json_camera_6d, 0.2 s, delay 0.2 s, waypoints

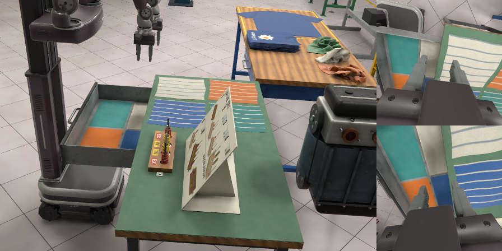R -208 -321 1924, -6 86 51, 100 8 -1, 46. L -186 -438 2128, -6 86 51, 100 7 -1, 46. Base. Camera 1732, 6 -86 -51
{"right": {"position": [-0.208, -0.321, 1.924], "rotation": [0.048, -0.503, 0.863, 0.997, 0.078, -0.010], "gripper": 0.046}, "left": {"position": [-0.186, -0.438, 2.128], "rotation": [0.044, -0.505, 0.862, 0.997, 0.070, -0.010], "gripper": 0.046}, "base": [0.000, 0.000, 0.000]}

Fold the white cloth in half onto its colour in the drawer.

{"right": {"position": [-0.201, -0.317, 1.928], "rotation": [0.057, -0.508, 0.860, 0.997, 0.082, -0.018], "gripper": 0.046}, "left": {"position": [-0.179, -0.433, 2.130], "rotation": [0.044, -0.506, 0.862, 0.997, 0.070, -0.010], "gripper": 0.046}, "base": [0.000, 0.000, 0.000]}
